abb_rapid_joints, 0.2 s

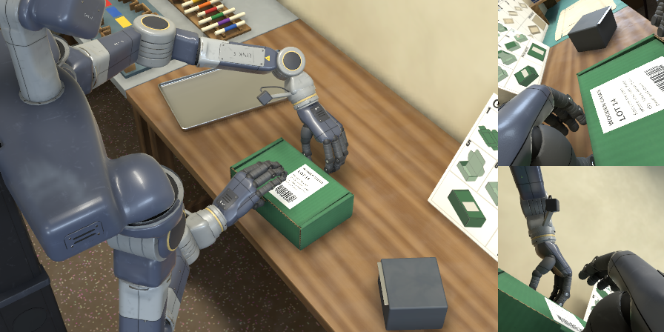R joints -37 -17 -12 100 -112 -47 108, 430 -16 100, 88 8 -48, 47 4 88, 77, tips 16 2 125, 21 94 126, 4 95 126, -13 95 122, -27 95 107. L joints 15 75 -95 42 -48 59 112, 585 4 59, -13 -19 -97, -20 97 -16, 39, tips 17 -20 125, 21 -74 126, 4 -73 125, -12 -74 121, -27 -75 109. Torso joints 595. Base. Camera -173 -942 1259, 37 61 -70, 84 -55 -3
T_ROB_R: MoveAbsJ [-36.9,-17.1,-12.3,100.0,-112.5,-46.5,108.0], vmax, fine, tool0;
T_ROB_R: g_MoveTo 77.0;
T_ROB_R: Set_thumb [15.5,2.4,124.8];
T_ROB_R: Set_index [21.0,94.3,125.7];
T_ROB_R: Set_middle [3.8,94.6,125.7];
T_ROB_R: Set_ring [-12.9,95.1,121.7];
T_ROB_R: Set_little [-27.2,95.4,106.5];
T_ROB_L: MoveAbsJ [15.5,74.6,-95.4,41.6,-48.1,58.9,111.5], vmax, fine, tool0;
T_ROB_L: g_MoveTo 39.2;
T_ROB_L: Set_thumb [16.7,-19.5,124.8];
T_ROB_L: Set_index [21.2,-74.2,125.8];
T_ROB_L: Set_middle [4.1,-73.3,125.3];
T_ROB_L: Set_ring [-12.3,-74.1,121.4];
T_ROB_L: Set_little [-27.0,-75.4,109.5];
Set_torso [594.9];
Set_base [0.0,0.0,0.0];

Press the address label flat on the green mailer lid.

T_ROB_R: MoveAbsJ [-37.1,-17.6,-12.5,100.2,-112.9,-47.2,108.2], vmax, fine, tool0;
T_ROB_R: g_MoveTo 74.6;
T_ROB_R: Set_thumb [16.2,5.1,125.1];
T_ROB_R: Set_index [20.9,94.5,125.7];
T_ROB_R: Set_middle [3.8,94.8,125.7];
T_ROB_R: Set_ring [-12.9,95.3,121.6];
T_ROB_R: Set_little [-27.3,95.5,106.5];
T_ROB_L: MoveAbsJ [14.7,74.5,-95.0,39.9,-47.8,59.5,110.8], vmax, fine, tool0;
T_ROB_L: g_MoveTo 38.2;
T_ROB_L: Set_thumb [18.1,-20.3,124.8];
T_ROB_L: Set_index [21.2,-73.2,125.8];
T_ROB_L: Set_middle [4.1,-73.7,125.4];
T_ROB_L: Set_little [-27.1,-75.3,109.4];
Set_base [0.2,0.0,0.0];
